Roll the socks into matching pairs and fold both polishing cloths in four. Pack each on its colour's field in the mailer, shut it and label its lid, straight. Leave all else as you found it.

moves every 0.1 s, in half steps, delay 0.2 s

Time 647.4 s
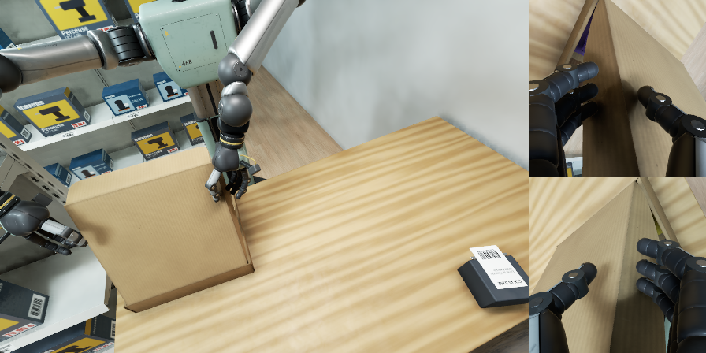C548 R365626314541591490412542521039t500470645i523528647m500527647r477527647e321549397 L458628347471591469438458434039t500529645i523472647m500472647r477472646e513534434

R501500508r500501500 Lr500501501
R498502512500498500500
R498502514
R498504516
R498504514500498500500
R496502514
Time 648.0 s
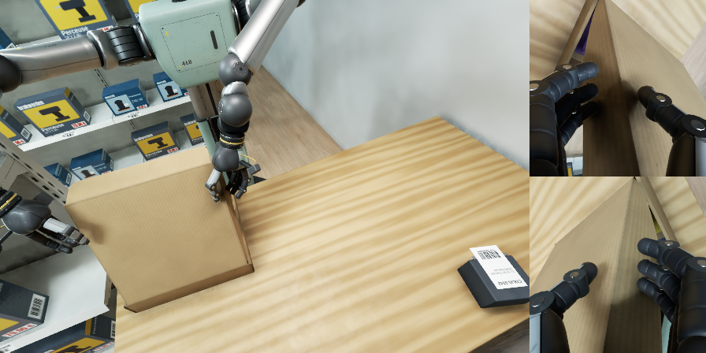C548 R365627316541591490412542520041t500470645i523528647m500528647r477527647e320549397 L458628347471591469438458434039t500529645i523472647m500472647r477472647e513534434

R498502512 L497498504
R503500510 L496498503r500501499
R505500509 L492498503r500501499
R507500509 L490498503498498500500
R509500509 L490498503
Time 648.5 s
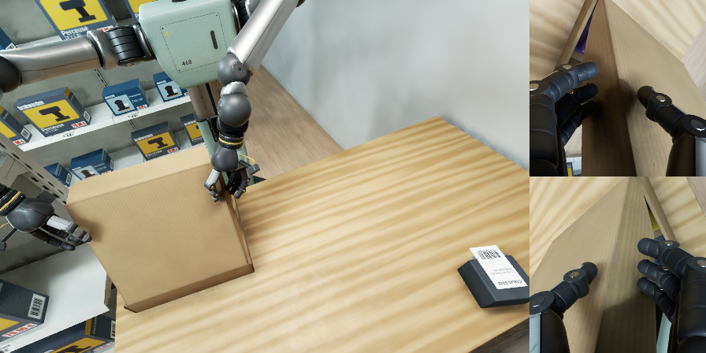C548 R364628318541591491411542519041t500470645i523528647m500528647r477528647e318550399 L458628347471591469438458434039t500529645i523472647m500472647r477471647e513534434

R511498509 L489496505500498500500r500503499
R513498510 L491496505r500504499
R513498510 L493496505r500505499
Rr500499499 L496498503
Lr500506499
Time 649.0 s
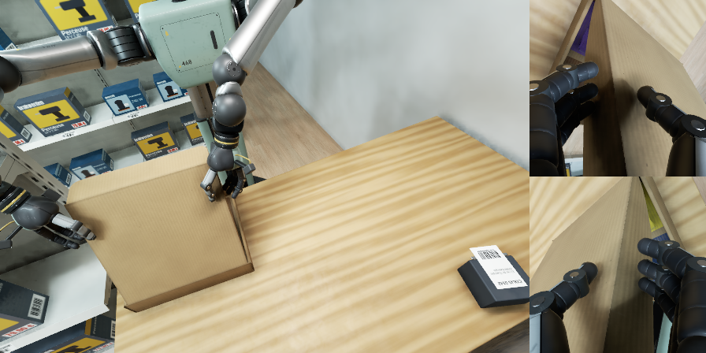C548 R367628320541591491411542520041t500470645i523528647m500528647r477529647e317551400 L455628348472591469438458433039t500529645i523472647m500472647r477469647e511534433

Lr500507499
Rr500498500
Lr500507499
Rr500497500
Lr500507499
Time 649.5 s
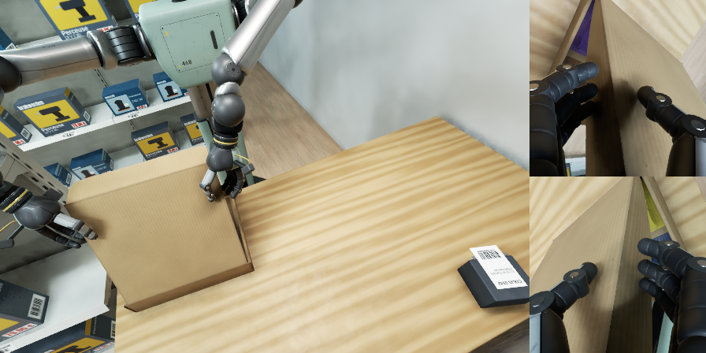C548 R367628320541591491411542519041t500470645i523528647m500528647r477529646e317551400 L455628348472591469438458433039t500529645i523472647m500472647r477471647e511534433

Rr500497500
Rr500497500
hold
Rr500497500 Lr500506499
hold
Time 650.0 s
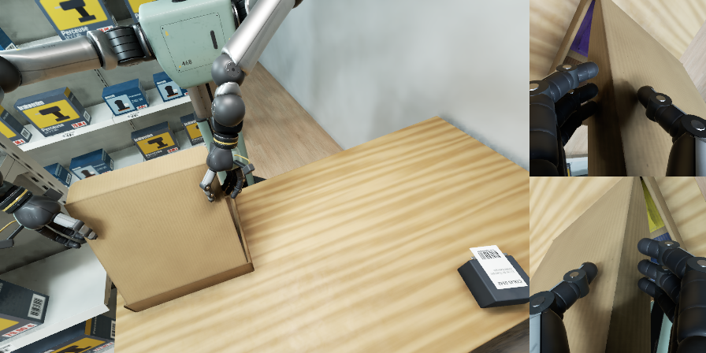C548 R367628320541591491411542519041t500470645i523528647m500528647r477528646e317551400 L455628348472591469438458433039t500529645i523472647m500472647r477472647e511534433

hold
R505498507 L497498504
R507498507 L494498503
R509498507 L492498503
R509498509 L492498503
R504502515 L493502509
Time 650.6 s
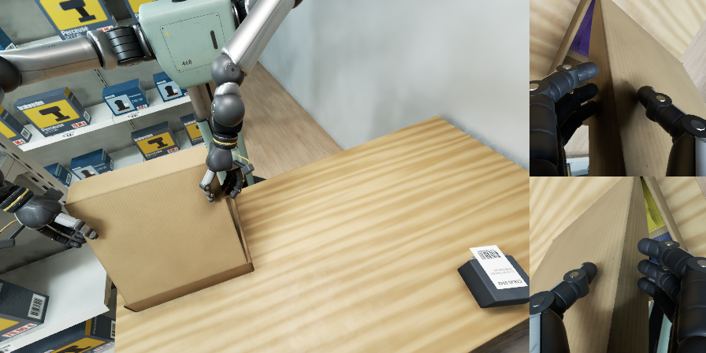C548 R368628320541591491411542520041t500470645i523528647m500528647r477528647e317551400 L454628348472591469438458433039t500529645i523472647m500472647r477472647e510534433

R499506520 L493506519
R495510524 L493508525
R492512527500500500500 L492510527
R494514529 L490512529
R494516528 L490514527r500504499
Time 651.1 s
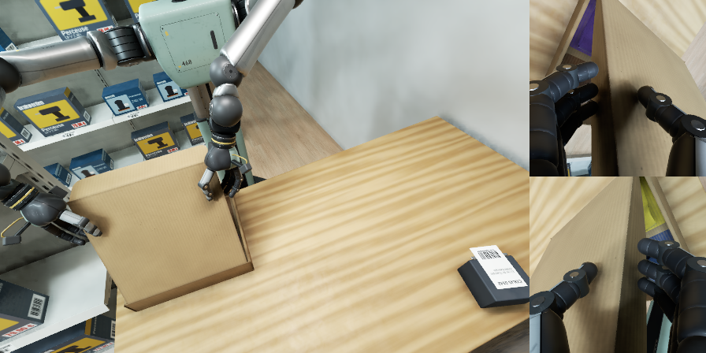C548 R367630324541591491411542519041t500470645i523528647m500528647r477528647e313552403 L452630351472591469438458433039t500529645i523472647m500472647r477473646e512534434

R494516528 L492516527r500503499
R494518528 L492518527
R494518528t500501499 L490520527
R495518526 L491518525
R495516522 L493516521r500503500e497508496
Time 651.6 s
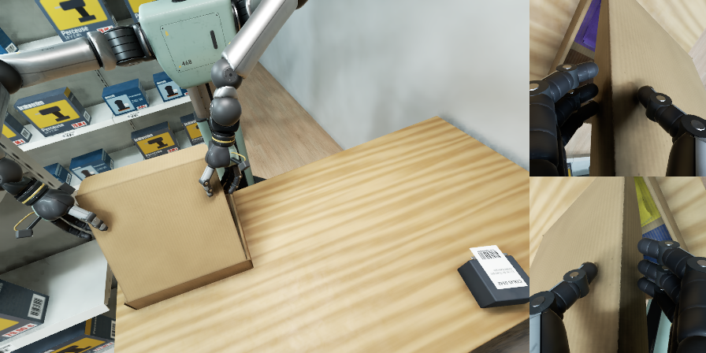C548 R365635330541591491411542519041t500470645i523528647m500528647r477528647e309555406 L451634357472591469438458433039t500529645i523472647m500472647r477474646e514535434

R497512520 L496514518r500502500e496504497
R500508514 L496508512
L499502506
Rr500496499
hold
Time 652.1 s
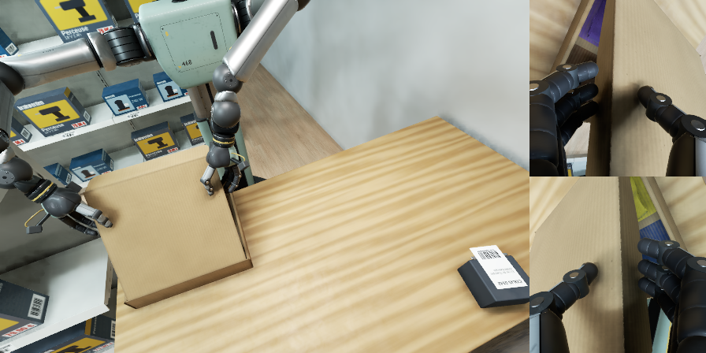C548 R364639335541591491411542519040t500470645i523528647m500528647r477529647e305558409 L449639361472591469438458433039t500529645i523472647m500472647r477472647e514536434

R501498504
R499506506 L499506508r500502500
R499512510 L496512512500498500500
R496518512498498500500r500496499 L496516514
R496518512t500500501 L496520516
R496522514 L496522516500498502500
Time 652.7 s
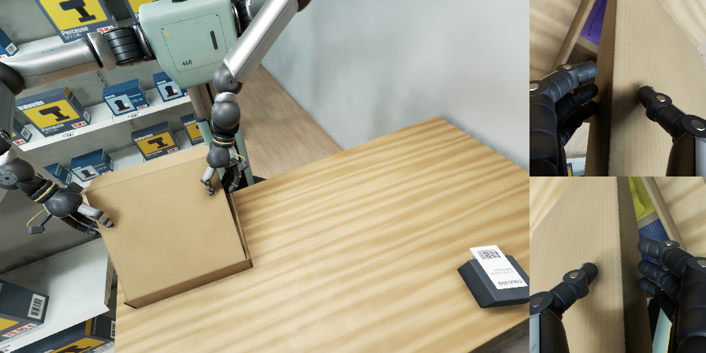C548 R364641335541591491411542519040t500470645i523528647m500528647r477528647e305558410 L449640362472591469439458433039t500529645i523472647m500472647r477472647e514537434

R496522516 L496524518
R498524518t500501500 L496526518
R498524518t500502500 L496526516
R496526518r500496500 L496528516
R496526518 L496528518
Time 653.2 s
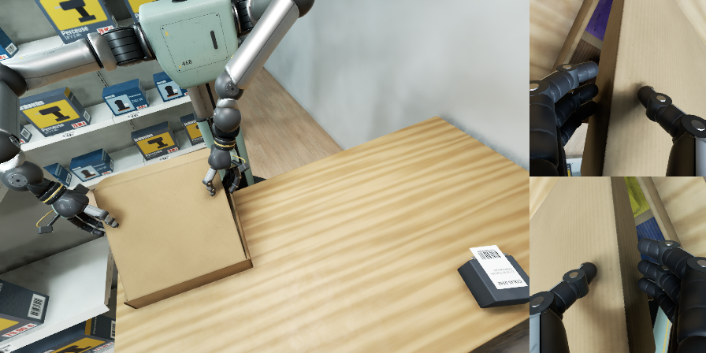C548 R362647339541591491411542518041t500469645i523528647m500528647r477528646e303561412 L447646366472591469439458433040t500530645i523472647m500472647r477472647e515540433

R498526518 L494528517r500504499
R498526516r500495499 L494526515
R498526516r500494499 L496526516r500505499
R498524516t500502499 L496526516
R498522514r500493498 L496524514t500499500r500507499
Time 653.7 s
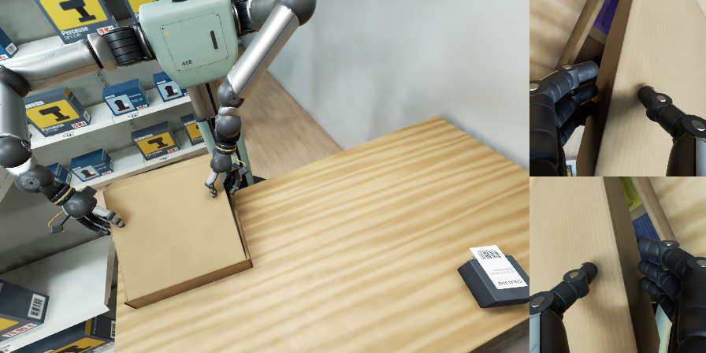C548 R361655343542590491411543518041t500470645i523528647m500528647r477530647e300564415 L446654370472591468440458433040t500530645i523472647m500472647r477470647e515546431

R500520512 L498522514r500507498
R501518510r500492498 L499518510r500508498
R499516510t500502500 L499516508
L499510504r500508498
R501502504r500491498 Lr500509498
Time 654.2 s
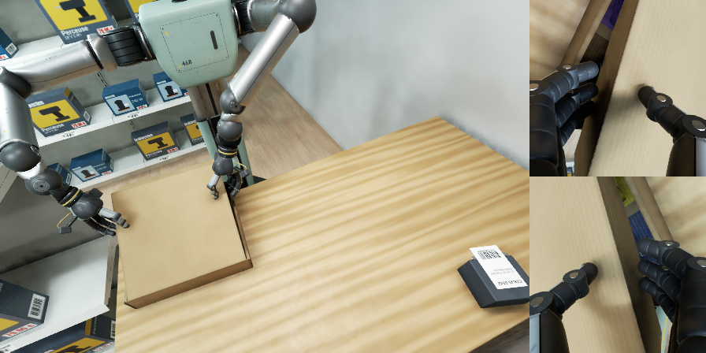C548 R360660346542590491411543518040t500470645i523528647m500528647r477530647e300565416 L445660373472590468439457433040t500530645i523472647m500472647r477470647e516549431

hold
L500498502t500498500r500510498
R502498502t500503500
R498496502r500491497 L502498502r500510497
R494496499 L506498503r500511497
R490494497 L510498503
R488492496 L511500506t500497499
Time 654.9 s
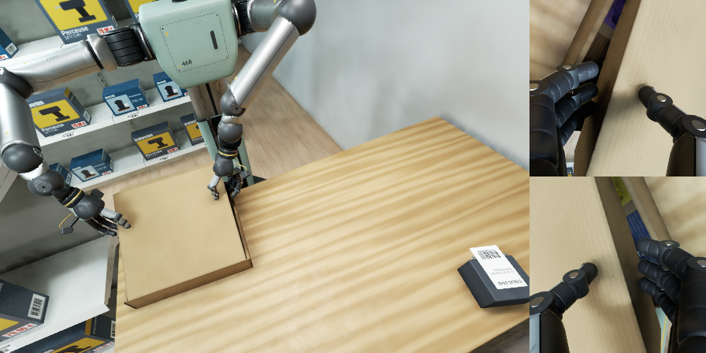C548 R360661346542590491411543518041t500470645i523528647m500528647r477528647e300565416 L445661374472590468439457433040t500531645i523472647m500472647r477471647e516550430

R488492496 L509500505t500496499
R490492497r500496500 L509500505t500495499
Rt500499500r500498500 Lt500494499r500506499
Rr500504502 Lr500505499
Rr500506502 Lt500494499r500504499
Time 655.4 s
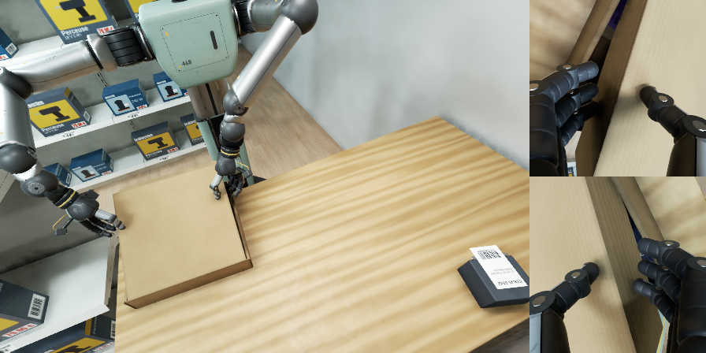C548 R356660345541591491411543518038t500472645i523528647m500528647r477522645e299565416 L447661374472591468440457433042t500532645i523472647m500472647r477475646e517550431

Rr500506501 Lt500493498
Rt500499500 Lr500503499
R499494504r500502500 L501500504r500503500
R501486504e505486493 L501502504t500494499r500503500e499504496
R502476502e505476493 Lr500503500e497502494
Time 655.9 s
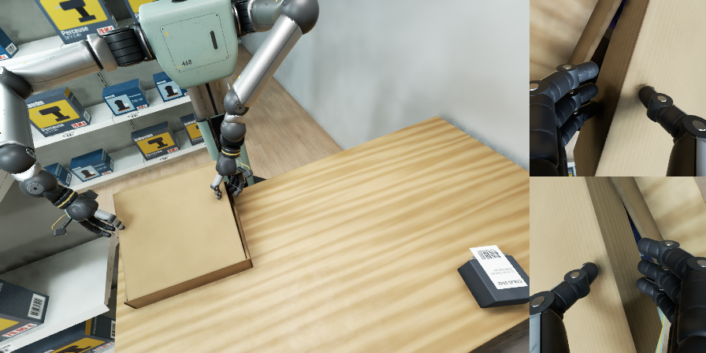C548 R356660345541591491411542518040t500471645i523528647m500528647r477527646e299565416 L447662374472591468440458433040t500530645i523472647m500472647r477474646e517549431

R502470502e505470491 Lr500503500e493496493
R501466504e505468493 Lt500496500e491496491
R502462502e505462493 Lr500503499e491492493
R499462504e505462493 Lt500498500e491494493
R500460502e505464495 Le491494493
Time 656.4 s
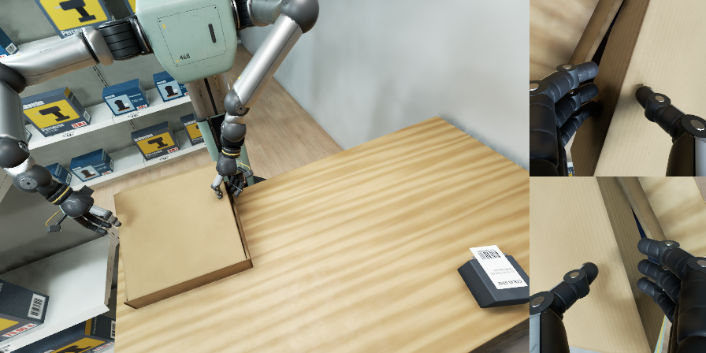C548 R357654345541591491411542518040t500471645i523528647m500528647r477528646e299559416 L447662374472591469440458432037t500527644i523472647m500472647r477472647e517548430

R501464504e505466493 L500498502t500499500e489494494
R502468502e505470493 Le491496495
R502476502e503478494 Lt500499500
R499484504e503486494 L500496502t500500501
Re503492494 Lt500501500e494500499
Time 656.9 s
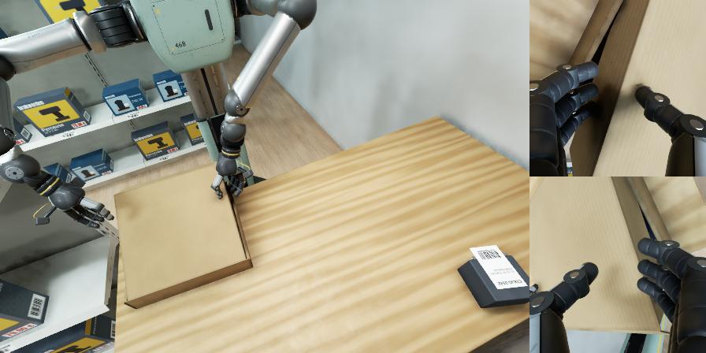C548 R356644345541591491411542518040t500471645i523528647m500528647r477528646e300550416 L447662374472591469439458433037t500527645i523472647m500472647r477472647e515546429

L500498502
R502496502
Lt500501500
hold
hold
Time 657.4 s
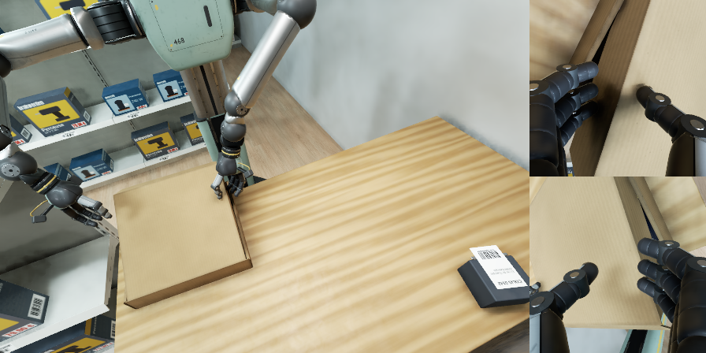C548 R356643345541591491411542518040t500471645i523528647m500528647r477528646e299548416 L447662374472591469439458433038t500528645i523472647m500472647r477472646e515545428

Lt500501500
hold
hold
hold
Lr500502500
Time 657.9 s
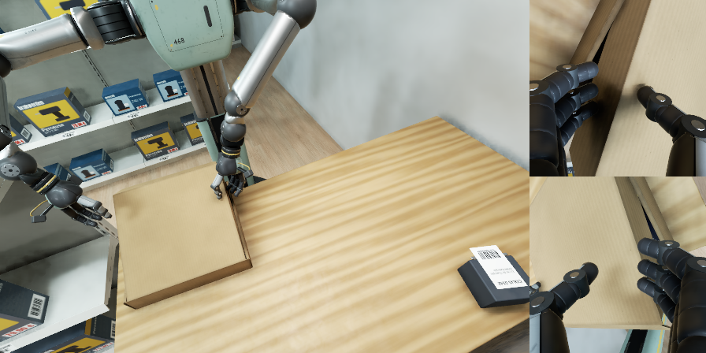C548 R356643345541591491411542518040t500471645i523528647m500528647r477528646e299547416 L447662374472591469439458433039t500530645i523472647m500472647r477473646e515545428

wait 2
R509496511502508502500t500499500i500501500r500501500
R516494518503516504500t500498500i500502500m500502500r500502500
R521492525503520506500
R523492527503520506500r500502500 Lr500502500
R522492529503522506500t500498500i500502500m500502500r500502500
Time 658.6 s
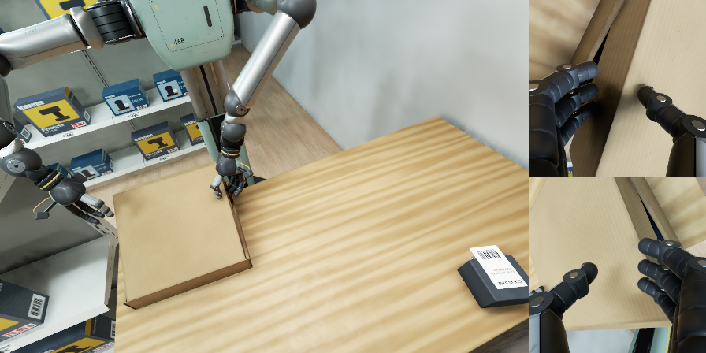C548 R359642347538592489412539528042t500469645i523529647m500529647r477529646e298548418 L447662374472591469439458432040t500530645i523472647m500472647r477473647e515545428

R524494533503526506500 Lr500501500
R528496536503528508500t500497500i500502500m500502500r500503500
R528496536505528509500t500498500r500502500
R529494538505528509500t500497500i500503500m500503500r500503500
R533494539505528509500t500498500i500502500m500502500r500501500
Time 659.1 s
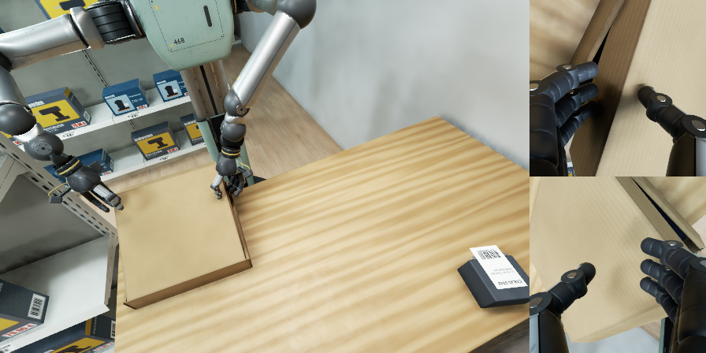C548 R365641356528595484419532550047t500467645i523531647m500531647r477532646e298548419 L447662374472591469440458432040t500530645i523472647m500472647r477473647e515545428

R533494539505530507500t500496500i500503500m500503500r500503500
R533496539505530507500t500498500i500501500m500501500r500501500
R535498541503528504500t500497500i500502500m500502500r500503500
R535498543500526502500r500502500 Lr500500499
R534500545496524499500
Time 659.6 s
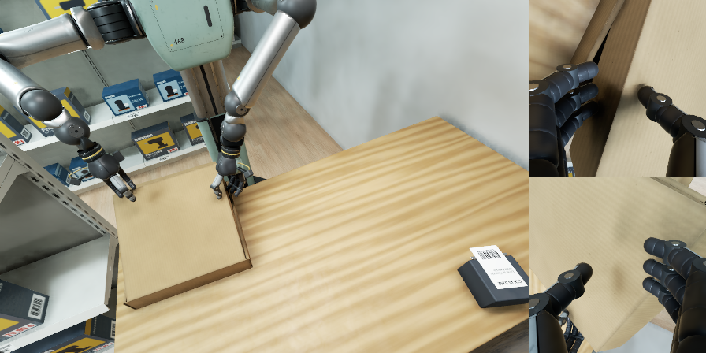C548 R373640365518597482433525569052t500464645i523534647m500534647r477534646e300547415 L447662374472591469440458432040t500530645i523472647m500472647r477473647e515545428

R534502547496524497500
R534504547496524497500
R533506543496522497500e526494471 Lr500501500
R531508542496520497500e528494467
R529508540496520497500e532494468
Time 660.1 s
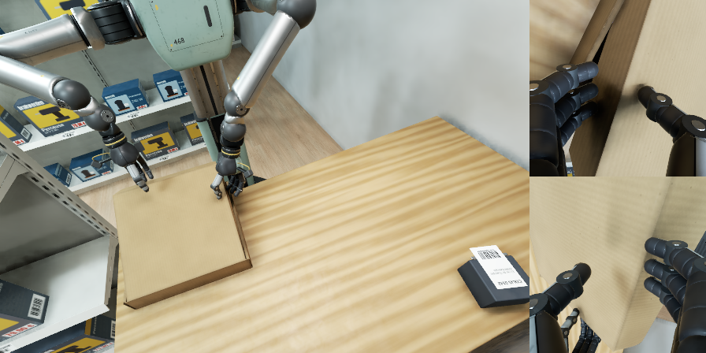C548 R383642377514596475452528583054t500463645i523535647m500535646r477535646e306546409 L447662374472591468440458432040t500530645i523472647m500472647r477472646e515545428

R527508540496518497500e535498464 Lt500499501r500501501
R525506540496518497500e539500463
R523506537496516499500e545504464
R520504529496514499500e543502465 Lt500500499
R514504518e529502480 Lt500500499
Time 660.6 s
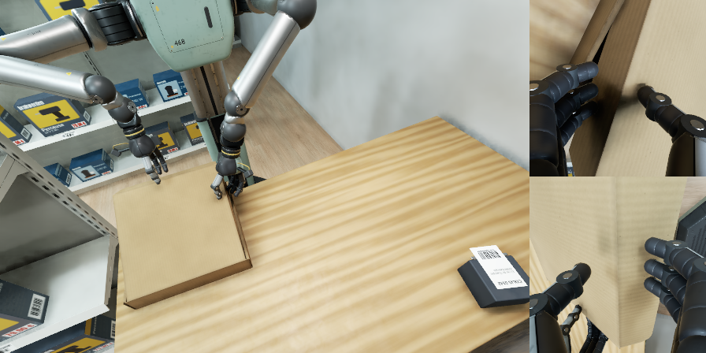C548 R389644386511595470467532589054t500463645i523535647m500535646r477535646e313546401 L447662374472591469440458432039t500529645i523472647m500472647r477472647e515546428

R503502508e509502495
hold
hold
hold
Lr500501499
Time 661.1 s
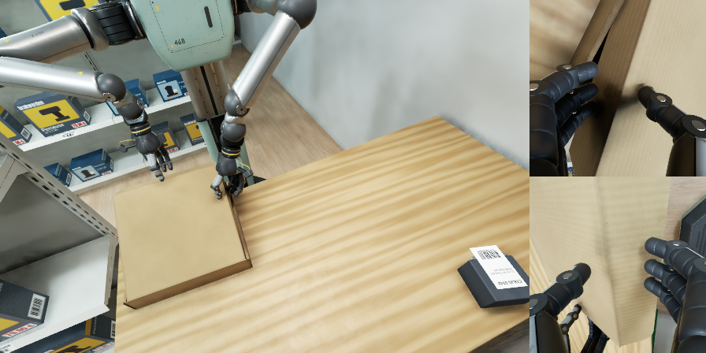C548 R391645389510594468471533590054t500463645i523535647m500535646r477535646e318546397 L447662374472591469440458432039t500530645i523472647m500472647r477472647e515545428

R504502501502500500500
R504506497506500501500
R503510494508500503500
R503512492510500503500
R505514495512500504500 L501498504
